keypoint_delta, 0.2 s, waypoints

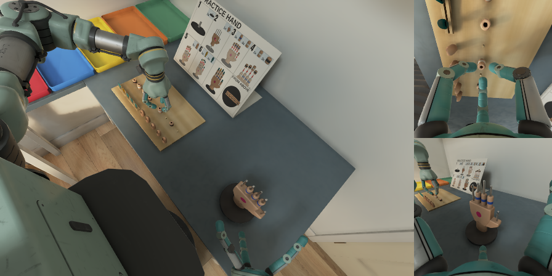R 179 526 34, 16 0 99, 85 50 -14, 142, tips 0 -109 127, 96 55 129, -96 55 129. L -109 634 469, 0 100 0, 25 0 97, 27, tips 0 21 146, 19 -11 146, -19 -11 146. Base. Camera 690, 10 88 46, 99 -11 0

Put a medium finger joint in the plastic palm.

R500500500t500500500i500500500m500500500 L497515499502499506500500497t500500500i500500500m500500500 B500500500
